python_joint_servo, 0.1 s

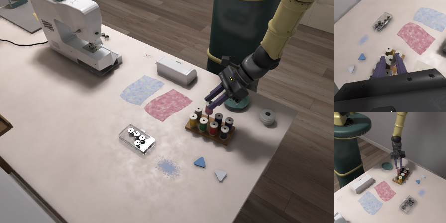R joints -48 74 -3 116 -102 44 14, 440 156 863, 54 -47 -69, -65 -76 0, 26. Torso joints 848. Camera 992 434 1514, -50 -43 -75, -61 79 -4
arm.servo_j([-0.843, 1.286, -0.058, 2.029, -1.783, 0.770, 0.250])
arm.gripper.move(0.026)
torso.move(0.848)

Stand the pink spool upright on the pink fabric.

arm.servo_j([-0.842, 1.278, -0.058, 2.035, -1.783, 0.770, 0.248])
arm.gripper.move(0.020)
